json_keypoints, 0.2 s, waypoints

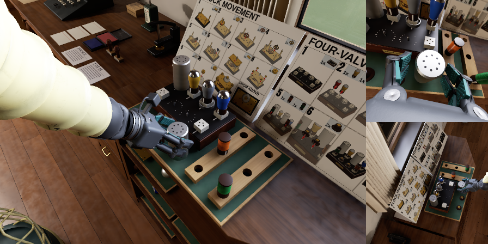R 763 -228 87, 71 -1 -71, -1 -100 0, 80. Camera 553 -599 596, 37 58 -73, 84 -54 -1
{"arm": {"points": [677.9, -227.1, 172.2, 763.1, -178.3, 87.1, 762.2, -278.2, 87.4]}}

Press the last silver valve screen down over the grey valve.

{"arm": {"points": [678.4, -226.9, 172.0, 763.4, -198.1, 86.9, 762.8, -258.0, 87.1]}}
